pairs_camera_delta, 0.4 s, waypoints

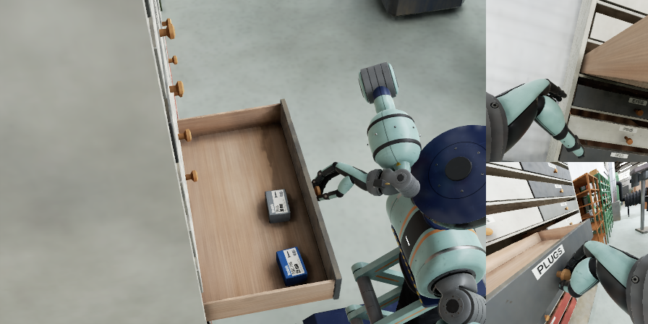R 191 77 1610, -75 57 33, -38 -78 50, 14, tips 16 33 123, 19 63 125, 4 60 125, -12 58 122. L 100 430 1482, -57 -10 81, 82 -12 56, 96, tips 15 12 123, 21 -106 124, 4 -106 125, -13 -107 122. Camera 2524, -4 -64 -77

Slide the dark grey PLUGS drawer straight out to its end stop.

R: position x=+8 y=-4 z=+2 rotation rx=+0.1 ry=+0.3 rz=+0.6 grip=-12 thumb thumb_x=+0 thumb_y=-1 thumb_z=+0 index index_x=+0 index_y=+1 index_z=+0 middle middle_x=+0 middle_y=+1 middle_z=+0 ring ring_x=+0 ring_y=+0 ring_z=+0 | L: position x=+2 y=-2 z=+0 rotation rx=-0.1 ry=-0.2 rz=+0.1
